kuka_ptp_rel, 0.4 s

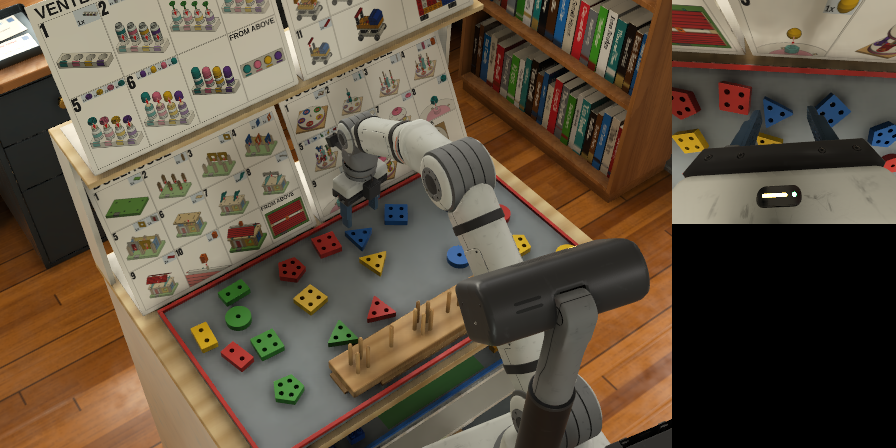R joints -5 46 78 0 56 -15, 702 53 907, 1 0 -100, 34 -94 0, 65. Torso joints 480. Base. Camera -503 559 2299, 63 -24 -74, -38 -92 -3

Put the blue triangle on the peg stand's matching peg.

PTP_REL {A1 -0.39, A2 -1.59, A3 3.99, A4 -0.01, A5 -2.31, A6 3.61}
